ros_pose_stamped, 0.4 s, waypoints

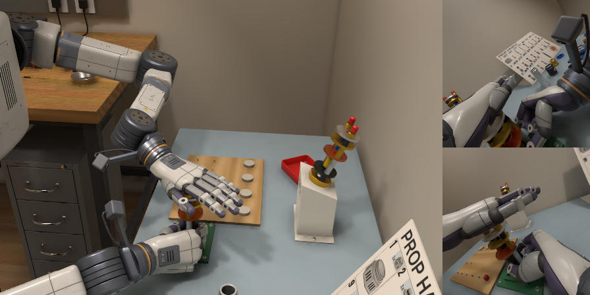R 537 -107 864, 5 93 -36, 99 -1 12, 6, tips 22 32 123, 17 63 125, 6 44 68, -10 41 61, -21 40 55. L 556 -145 908, 39 -27 -88, -72 51 -47, 29, tips 55 -104 74, 26 -143 96, 4 -153 102, -18 -144 98, -40 -123 85. Base. Camera 677 -840 1475, -9 86 -50, 99 11 1
right_pose: {position: {x: 0.5374, y: -0.1068, z: 0.8639}, orientation: {x: -0.562, y: -0.606, z: -0.433, w: 0.361}}
right_gripper: {position: 0.0063}
right_thumb: {thumb_x: 0.0217, thumb_y: 0.0322, thumb_z: 0.1234}
right_index: {index_x: 0.0173, index_y: 0.0634, index_z: 0.1248}
right_middle: {middle_x: 0.0064, middle_y: 0.0436, middle_z: 0.0680}
right_ring: {ring_x: -0.0097, ring_y: 0.0413, ring_z: 0.0608}
right_little: {little_x: -0.0211, little_y: 0.0403, little_z: 0.0547}
left_pose: {position: {x: 0.5559, y: -0.1448, z: 0.9085}, orientation: {x: -0.447, y: 0.861, z: -0.216, w: 0.113}}
left_gripper: {position: 0.0294}
left_thumb: {thumb_x: 0.0552, thumb_y: -0.1037, thumb_z: 0.0740}
left_index: {index_x: 0.0263, index_y: -0.1431, index_z: 0.0965}
left_middle: {middle_x: 0.0043, middle_y: -0.1531, middle_z: 0.1021}
left_ring: {ring_x: -0.0178, ring_y: -0.1445, ring_z: 0.0979}
left_little: {little_x: -0.0398, little_y: -0.1228, little_z: 0.0852}
base: {forward: 0.0000, left: 0.0000, turn_left: 0.000}

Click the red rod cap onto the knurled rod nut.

right_pose: {position: {x: 0.5367, y: -0.1065, z: 0.8506}, orientation: {x: -0.568, y: -0.607, z: -0.422, w: 0.363}}
right_gripper: {position: 0.0060}
right_thumb: {thumb_x: 0.0155, thumb_y: 0.0319, thumb_z: 0.1235}
right_index: {index_x: 0.0163, index_y: 0.0614, index_z: 0.1248}
right_middle: {middle_x: 0.0064, middle_y: 0.0436, middle_z: 0.0688}
right_ring: {ring_x: -0.0098, ring_y: 0.0413, ring_z: 0.0611}
right_little: {little_x: -0.0207, little_y: 0.0404, little_z: 0.0549}
left_pose: {position: {x: 0.5569, y: -0.1446, z: 0.9035}, orientation: {x: -0.447, y: 0.861, z: -0.216, w: 0.112}}
left_gripper: {position: 0.0292}
left_thumb: {thumb_x: 0.0551, thumb_y: -0.1039, thumb_z: 0.0741}
left_index: {index_x: 0.0263, index_y: -0.1432, index_z: 0.0964}
left_ring: {ring_x: -0.0177, ring_y: -0.1446, ring_z: 0.0977}
base: {forward: -0.0001, left: 0.0000, turn_left: 0.000}
